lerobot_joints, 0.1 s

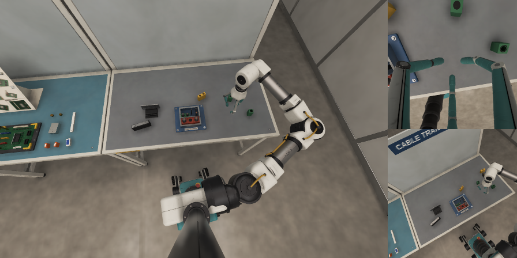R joints 95 70 -79 99 -88 101 -12, 495 -361 119, 0 0 -100, -76 -66 0, 43, tips 0 -28 199, 24 14 199, -24 14 200. Torso joints 306. Base. Camera 93 -23 945, 35 -8 -93, -23 -97 0
{"j1.pos": 94.8, "j2.pos": 70.1, "j3.pos": -79.0, "j4.pos": 98.6, "j5.pos": -88.3, "j6.pos": 101.5, "j7.pos": -12.3, "grip.pos": 25, "thumb_x.pos": 0.0, "thumb_y.pos": -28.4, "thumb_z.pos": 199.3, "index_x.pos": 24.3, "index_y.pos": 13.8, "index_z.pos": 199.5, "middle_x.pos": -24.4, "middle_y.pos": 13.8, "middle_z.pos": 199.6, "t1.pos": 305.6, "forward.pos": 0.0, "left.pos": 0.0, "turn_left.pos": 0.0}

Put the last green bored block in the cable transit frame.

{"j1.pos": 94.3, "j2.pos": 76.1, "j3.pos": -78.1, "j4.pos": 95.2, "j5.pos": -89.5, "j6.pos": 102.2, "j7.pos": -33.3, "grip.pos": 25, "thumb_x.pos": 0.0, "thumb_y.pos": -28.2, "thumb_z.pos": 199.1, "index_x.pos": 24.4, "index_y.pos": 14.0, "index_z.pos": 199.4, "middle_x.pos": -24.1, "middle_y.pos": 13.8, "middle_z.pos": 199.5, "t1.pos": 305.6, "forward.pos": 0.0, "left.pos": 0.0, "turn_left.pos": 0.0}
